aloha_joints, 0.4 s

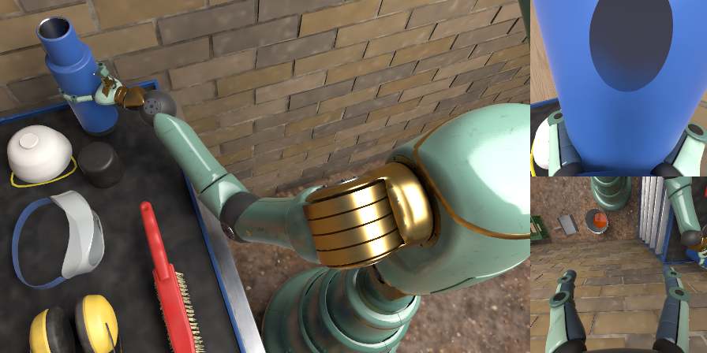R joints 130 -2 -83 55 121 -115 -25, 354 60 1387, 0 0 -100, 0 100 0, 83, tips 0 -50 96, 0 49 97. L joints 27 17 16 80 122 34 -30, 503 474 1113, 64 77 6, 77 -64 0, 55, tips 0 38 92, 0 -28 96. Torso joints 505. Camera -103 346 1741, 42 -19 -89, -35 -94 4
[0.465, 0.297, 0.288, 1.399, 2.127, 0.586, -0.518, 0.66, 0.000, 0.038, 0.092, 0.000, -0.028, 0.096, 2.277, -0.028, -1.454, 0.953, 2.107, -2.004, -0.428, 1.00, 0.000, -0.050, 0.096, 0.000, 0.049, 0.097, 0.505]

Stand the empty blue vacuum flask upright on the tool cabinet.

[0.460, 0.297, 0.294, 1.382, 2.104, 0.568, -0.489, 0.48, 0.000, -0.008, 0.078, 0.000, 0.020, 0.062, 2.277, -0.028, -1.454, 0.954, 2.107, -2.004, -0.427, 1.00, 0.000, -0.049, 0.096, 0.000, 0.049, 0.097, 0.506]
